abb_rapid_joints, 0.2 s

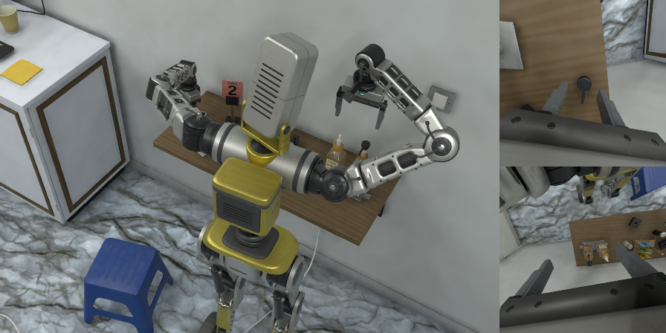R joints 146 53 -86 114 -35 115 -104, 232 -206 516, 0 0 -100, 0 100 0, 110. L joints 76 58 -102 51 100 -66 -38, 478 519 56, 0 0 -100, 51 86 0, 52. Torso joints 470. Base. Camera -1051 -462 1660, 62 29 -73, 44 -90 2
T_ROB_R: MoveAbsJ [145.7,53.0,-86.3,114.2,-35.2,115.4,-104.2], vmax, fine, tool0;
T_ROB_R: g_MoveTo 110.0;
T_ROB_L: MoveAbsJ [75.8,57.9,-102.2,51.3,99.6,-66.4,-38.5], vmax, fine, tool0;
T_ROB_L: g_MoveTo 52.3;
Set_torso [470.2];
Set_base [0.0,0.0,0.0];

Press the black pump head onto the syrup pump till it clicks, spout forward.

T_ROB_R: MoveAbsJ [145.6,53.1,-86.4,114.5,-35.3,115.3,-104.2], vmax, fine, tool0;
T_ROB_L: MoveAbsJ [72.8,55.5,-101.9,47.0,101.1,-64.4,-42.2], vmax, fine, tool0;
Set_torso [471.7];
Set_base [-0.1,0.0,0.0];
